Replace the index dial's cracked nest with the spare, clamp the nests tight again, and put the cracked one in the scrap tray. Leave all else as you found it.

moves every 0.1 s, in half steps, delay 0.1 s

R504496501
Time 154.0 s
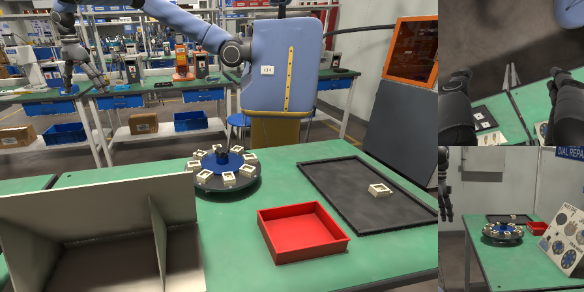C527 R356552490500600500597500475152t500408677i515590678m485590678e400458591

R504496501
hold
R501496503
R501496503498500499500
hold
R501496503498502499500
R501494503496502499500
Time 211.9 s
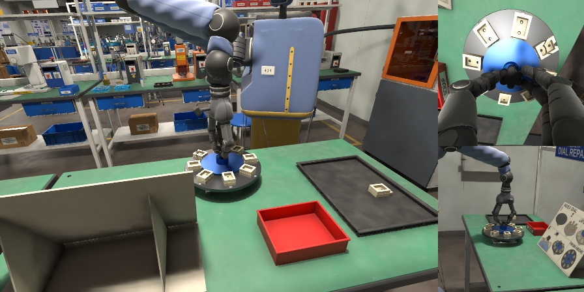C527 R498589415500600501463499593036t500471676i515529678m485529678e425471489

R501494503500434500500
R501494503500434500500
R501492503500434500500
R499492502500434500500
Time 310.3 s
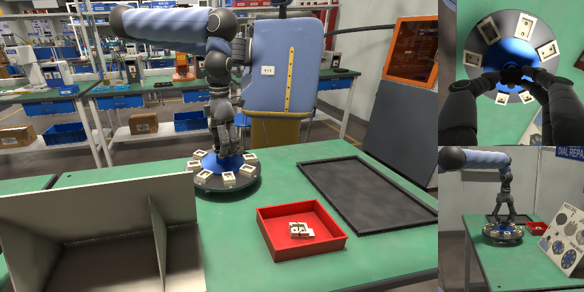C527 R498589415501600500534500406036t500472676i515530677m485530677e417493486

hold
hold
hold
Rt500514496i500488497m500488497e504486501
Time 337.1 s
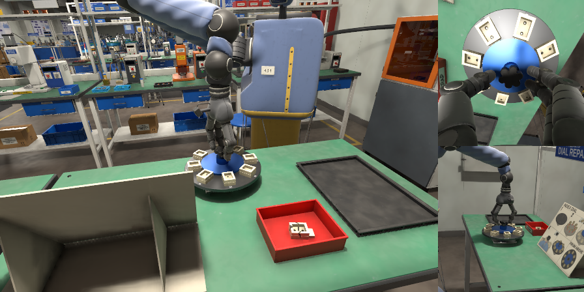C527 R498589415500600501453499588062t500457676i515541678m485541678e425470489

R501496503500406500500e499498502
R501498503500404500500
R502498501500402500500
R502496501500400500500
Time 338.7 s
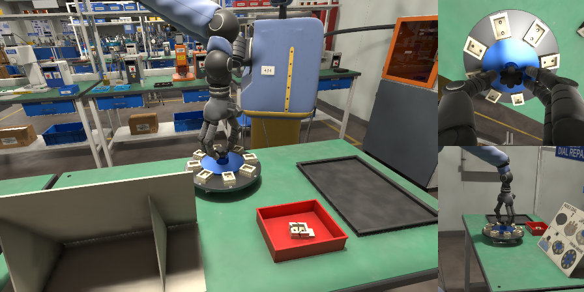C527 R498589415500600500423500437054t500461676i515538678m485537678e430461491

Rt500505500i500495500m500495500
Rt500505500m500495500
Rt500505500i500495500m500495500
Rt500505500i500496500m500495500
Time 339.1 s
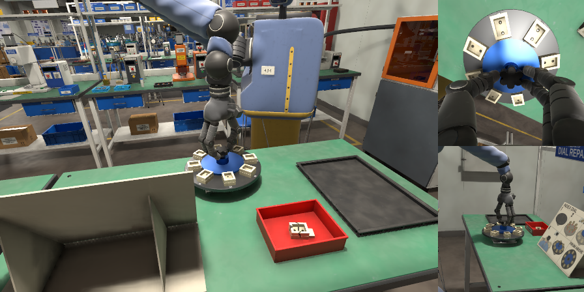C527 R498589415500600500423500437043t500467676i515533678m485532678e430462491

Rt500505500i500496500m500501500
Rt500505499i500497499m500496499
Rt500515495i500489497m500488497
Rt500524491i500481494m500479494
Rt500526489i500480493m500478493
Rt500527490i500479494m500478493
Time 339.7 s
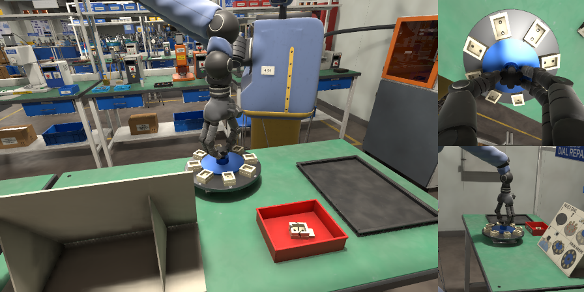C527 R498589415500600500423500437036t500471676i515529677m485529678e430462491

hold
R502498501500518500500t500526490
R502500501500544500500
R502500501500560500500
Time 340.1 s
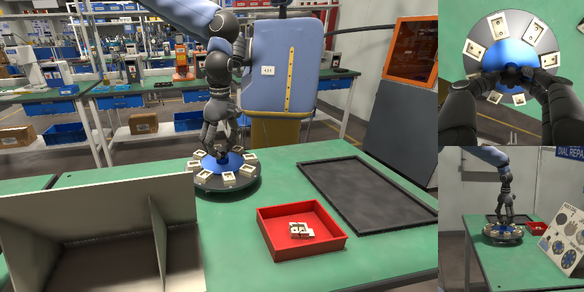C527 R498590415500600500417500444036t500471676i515529678m485529678e430462490

R502500501500566500500
R502500501500568500500
R501500503500568500500
R501500503500568500500
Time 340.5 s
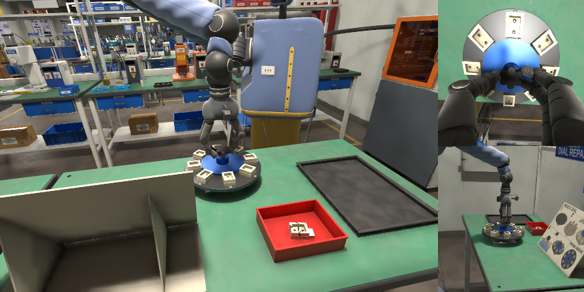C527 R498590415500600500401500488036t500471676i515529678m485529678e427466490

R502500501500566500500
R502500501500566500500
R501500503500568500500
R501500503500566500500
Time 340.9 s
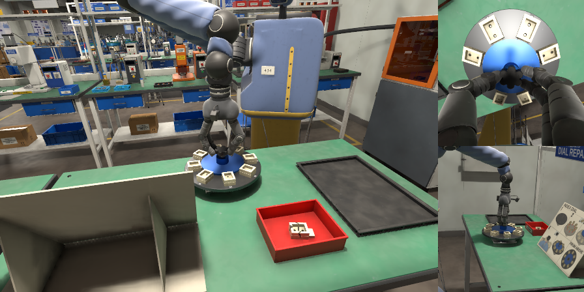C527 R498590415500600500407500536036t500471676i515529678m485529678e425470489

R501500503500566500500
R501500503500568500500
R502500501500568500500
R504500501500566500500
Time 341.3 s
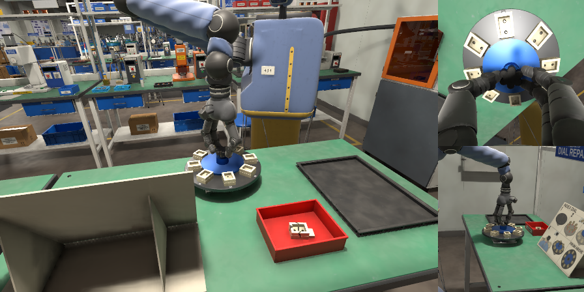C527 R498590415500600500435500576036t500471676i515529678m485529678e424473489

R503500503500566500500
R501500503500566500500
R501500503500566500500
R503500503500566500500
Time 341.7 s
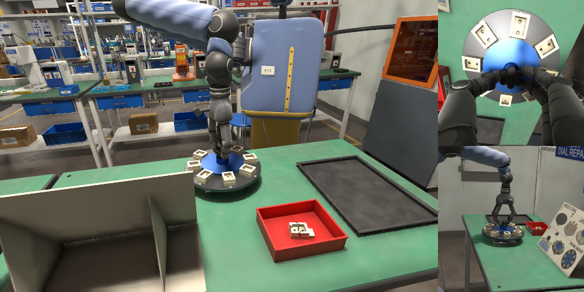C527 R498590415500600500478500597036t500471676i515529678m485529678e422477488

R503500503500566500500
R501500503500568500500
R503500503500568500500
R503500503500566500500
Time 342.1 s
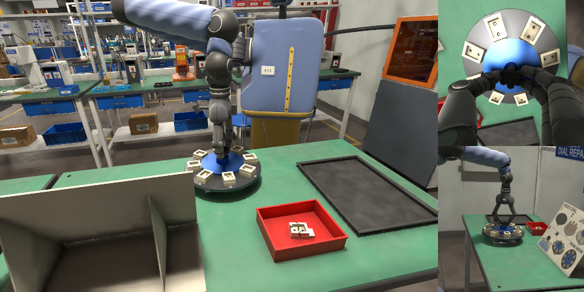C527 R498590415500600500527500596036t500471676i515529678m485529678e421481487

R503500503500566500500
R504500501500566500500
R504500501500566500500
R503500503500566500500
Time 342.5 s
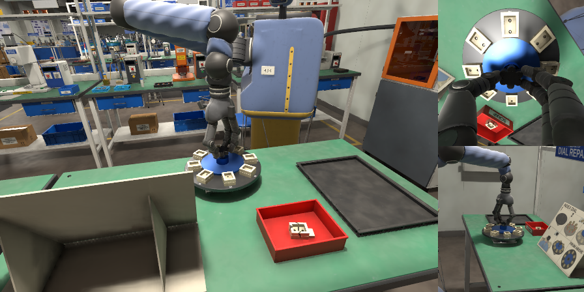C527 R498590415500600500568500573036t500471676i515529678m485529678e420484487

R503500503500566500500
R504500501500566500500
R504500501500566500500
R504500501500568500500
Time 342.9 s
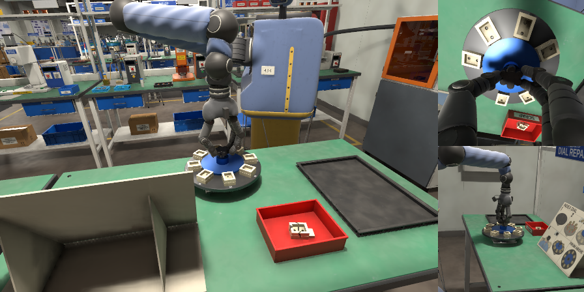C527 R498590415500600500595500532036t500471676i515529678m485529678e419487486

R504500501500568500500
R504498501500566500500
R504500501500566500500
R504500501500566500500
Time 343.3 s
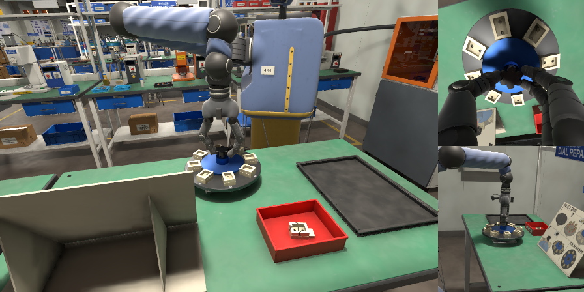C527 R498590415501600500599499484036t500471676i515529678m485529678e418490486

R504500501500566500500
R504500501500566500500
R504498501500568500500
R504498501500566500500
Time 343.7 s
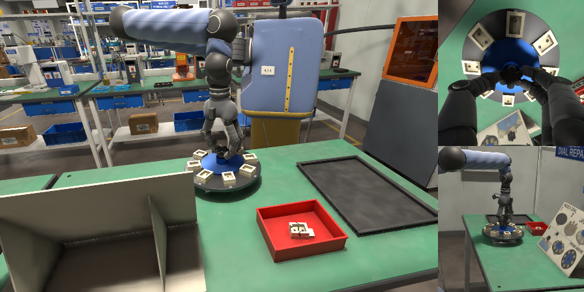C527 R498590415501600500580499440036t500471676i515529678m485529678e417493485

R504500501500566500500
R504500501500566500500
R502500501500568500500
R502498501500566500500
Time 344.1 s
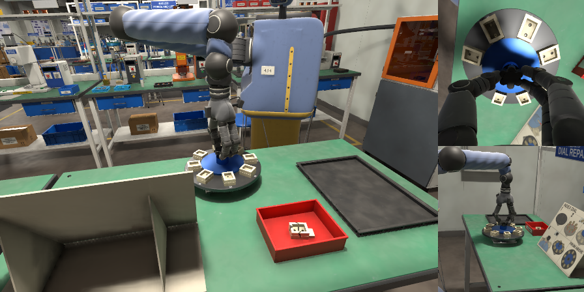C527 R498590415500600500542500409036t500471676i515529678m485529678e417494485

R504498501500548500500
hold
R504498501500504500500
hold
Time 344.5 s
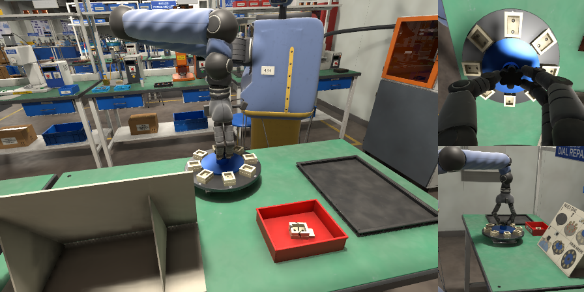C527 R498590415500600500516500401036t500471676i515529678m485529678e417493485

Rt500524491i500482494m500481494e503488503
Rt500511497i500492498m500491498
Rt500499500i500501500m500501500
Rt500498500i500502500m500502500
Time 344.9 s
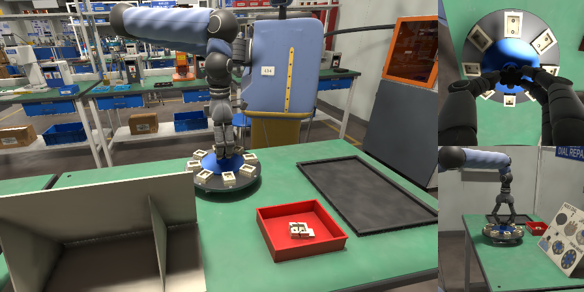C527 R498590415500600500516500401037t500470676i515529678m485529678e418491486

Rt500498500i500503500m500503500
Rt500497500i500504500m500504500
Rt500490500i500509500m500509500
R501498503t500487500i500509500m500509500
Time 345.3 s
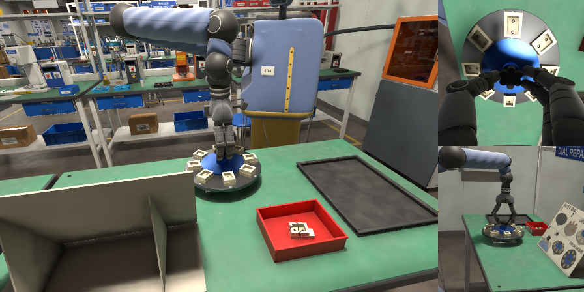C527 R498590415500600500516500401044t500467676i515533678m485533678e418491486

Rt500492500
hold
hold
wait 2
R502498501500474500500e508472502
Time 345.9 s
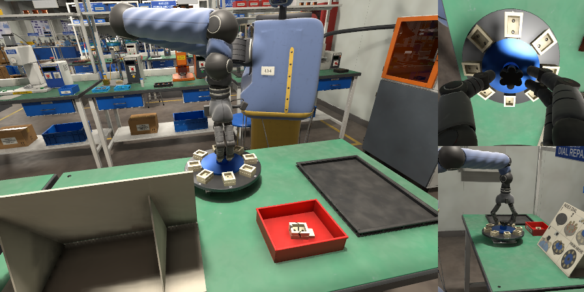C527 R498590415500600500516500401062t500457676i515541678m485541678e418491486

R502498501500440500500e511458505
R504494501500416500500
R503496503500406500500e503486503
R502496501500402500500
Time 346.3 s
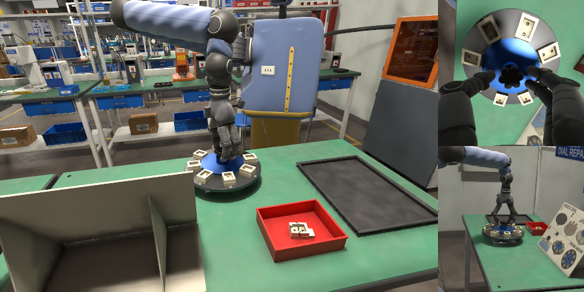C527 R498590415500600500550500414062t500457676i515541678m485541678e419485486

R502496501500400500500e503488503
R502498501500400500500
R502496501498400499500e503486505
R502496501498400499500
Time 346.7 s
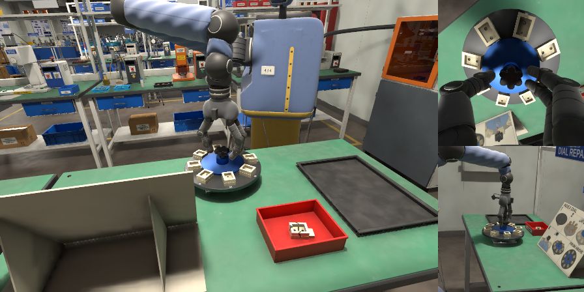C527 R498590415500600501595500469062t500457676i515541678m485541678e421482487

R501496503500400500500
R503498503499400502500e506486502
R504496501499400502500
R504496501500402500500e505484504
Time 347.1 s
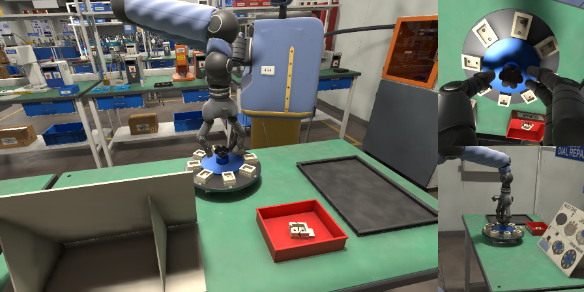C527 R498590415500600500591500540062t500457676i515541678m485541678e422479488

R501496503500400500500
R499498502500400500500e505486506
R502496501500400500500
R504496501500400500500e505484504
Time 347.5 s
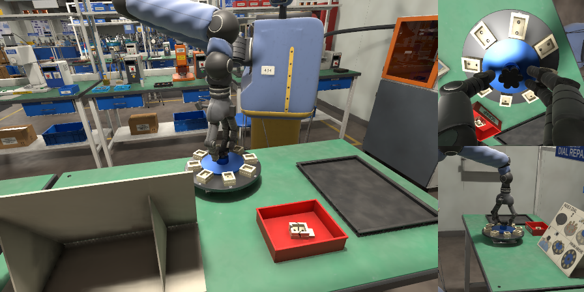C527 R498590415500600500541500591062t500457676i515541678m485541678e423475488

R504496501500400500500
R504496501498400499500e505484504
R501498503500402500500
R501496503500402500500e507484504
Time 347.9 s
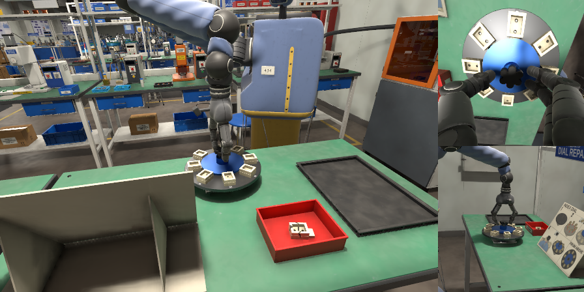C527 R498590415500600500470500595062t500457676i515541678m485541678e425471489

R502498501500406500500
R504496501498406499500e499498502
R504496501500404500500
R502498501500402500500
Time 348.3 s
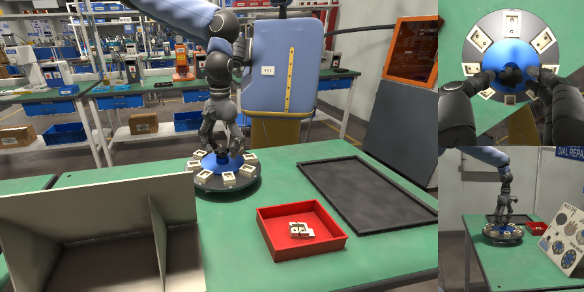C527 R498590415500600500415500553062t500457676i515541678m485541678e427467490

R502498501500402500500
R501496503500400500500e507484504
R501494503500400500500
R503496503500400500500e511480505
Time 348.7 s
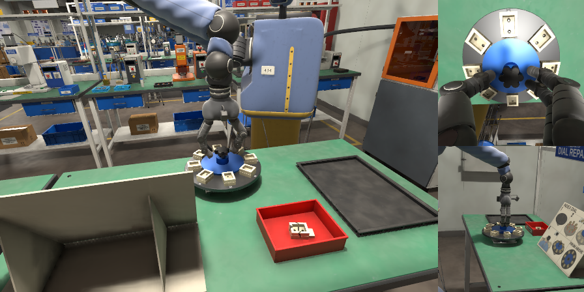C527 R498590415500600500401500484062t500457676i515541678m485541678e428465490

R503498503500426500500
R501496503500464500500
R502496501
hold
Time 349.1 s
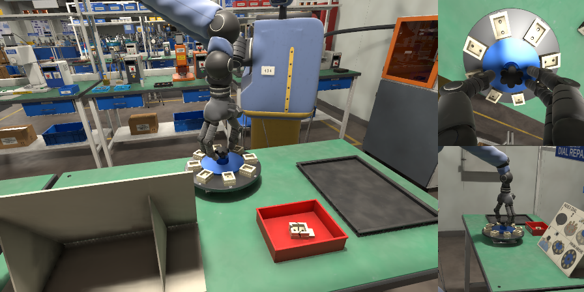C527 R498589416500600500423500437062t500457676i515541678m485541678e430461491

Rm500499500
Rt500505500i500495500m500495500
R502498501
R500498500t500505500m500495500
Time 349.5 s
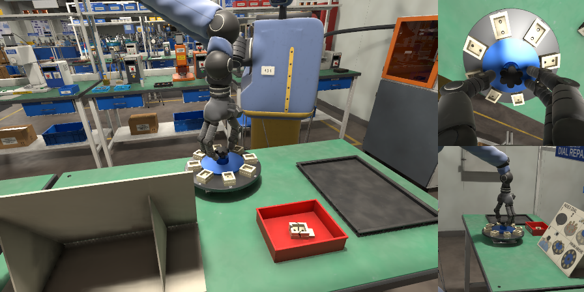C527 R498589415500600500423500437058t500459676i515539678m485539678e430461491

Rt500505500i500495500m500495500
Rt500505500i500495500m500495500
Rt500505500m500495500
Rt500505500i500496500m500495500
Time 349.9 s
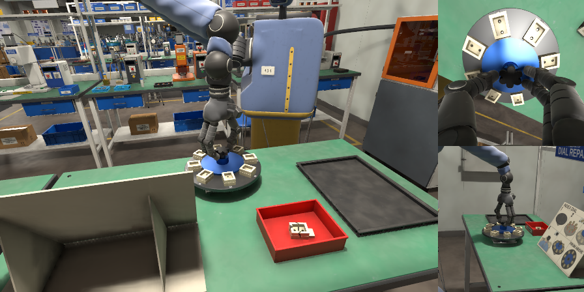C527 R498590415500600500423500437046t500465676i515533678m485533678e430461491

Rt500504500i500496500m500495500
Rt500499500i500496500m500495500
Rt500499500i500496500m500500499
Rt500507498i500496499m500495498
Rt500518495i500489497m500488496
Rt500527491i500481494m500480494
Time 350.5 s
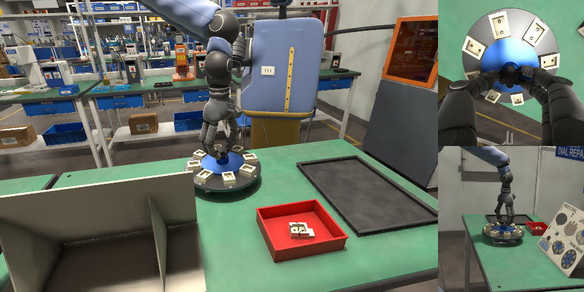C527 R497590415500600500422500437040t500467676i515529678m485529678e430461491

Rt500527490i500480493m500479493
R502498501i500479493
R502498501500518500500t500526490m500479493
R502500501500544500500
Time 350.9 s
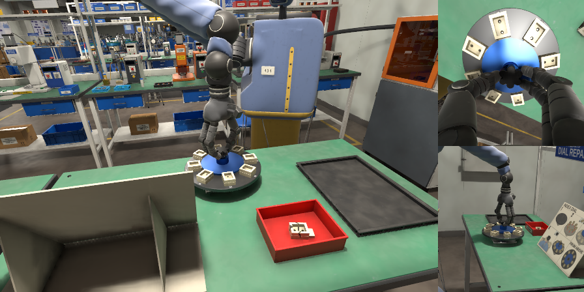C527 R498590415500600500422500437036t500470676i515528677m485528677e430461491

R502500501500562500500
R502500501500568500500
R502500501500568500500
R502500501500570500500
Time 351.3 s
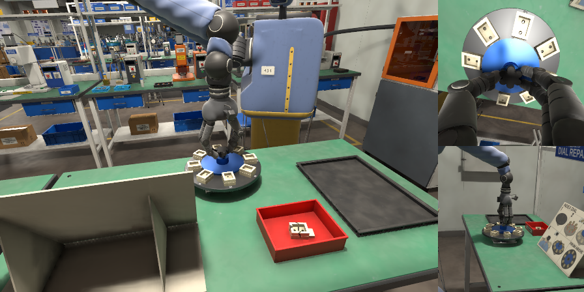C527 R498590415500600500404500471036t500470676i515528677m485528677e428465490

R502500501499570502500
R502500501499570502500
R502500501500568500500
R502500501500568500500
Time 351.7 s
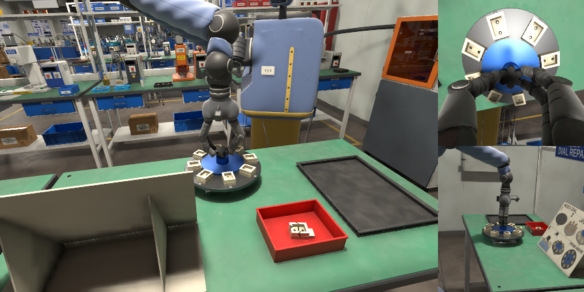C527 R498590415500600500402500521035t500470676i515528677m485528677e426469489

R502500501500570500500
R502500501500570500500
R502500501500570500500
R500500500500568500500
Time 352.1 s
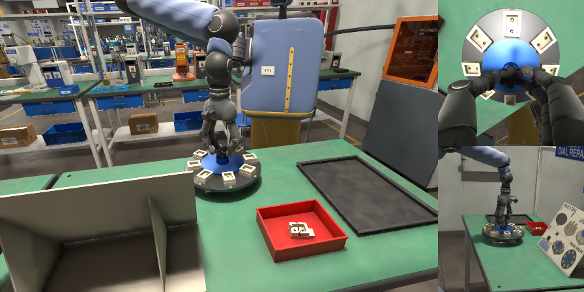C527 R498590415500600500424500565035t500470676i515528677m485528677e424473489

R500500500499568502500
R500500500499570502500
R500500500500570500500
R500500500500570500500
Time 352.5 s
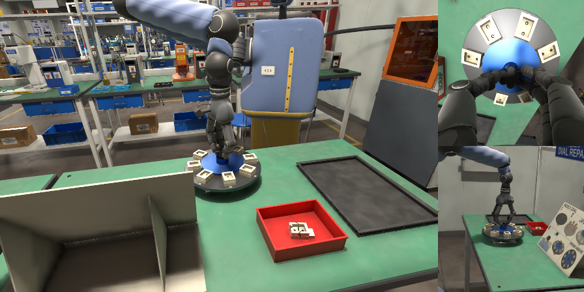C527 R498590415500600500464500593035t500470676i515528677m485528677e423476488

R500500500500568500500
R500500500500568500500
R500498500500570500500
R500500500499570502500
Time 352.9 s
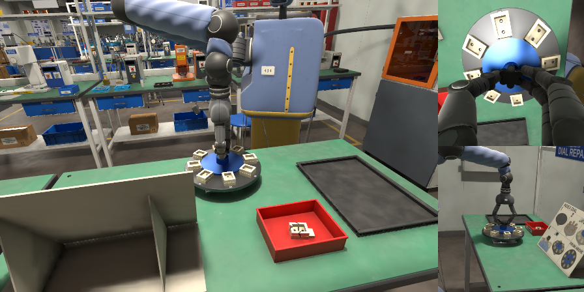C527 R498590415501600500513500599035t500470676i515528677m485528677e421480488

R500500500499566502500
R499500502500556500500
R499500502500550500500
R499500502500546500500
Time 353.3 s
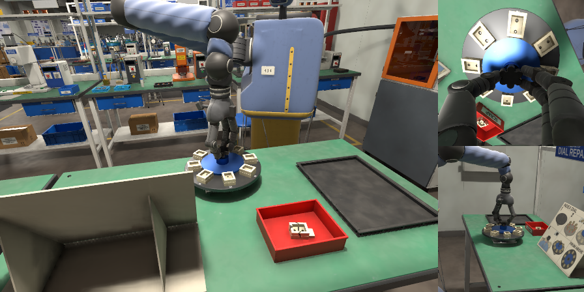C527 R498590415500600500556500583035t500470676i515528677m485528677e420483487

R499500502500544500500
R499500502499544502500
R499500502499544502500
R499500502502546501500
